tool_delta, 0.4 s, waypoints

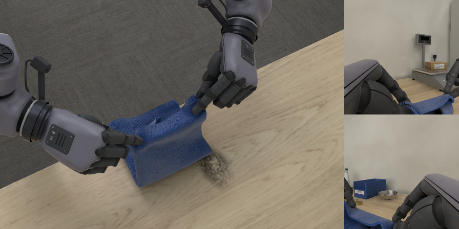R -35 591 285, 74 64 19, 57 -45 -69, 0, tips 13 39 125, 21 51 126, 5 45 63, -12 43 56, -28 40 50. L 78 588 356, -55 64 -53, -29 45 84, 0, tips 13 -39 126, 21 -54 127, 5 -45 63, -12 -43 55, -28 -40 51. Base. Camera 740, 4 87 50, 100 -5 0

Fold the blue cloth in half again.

R504522493500500500500t504514495i499486495m500500500r500500500l500499501 L503482493t503483495i498517493
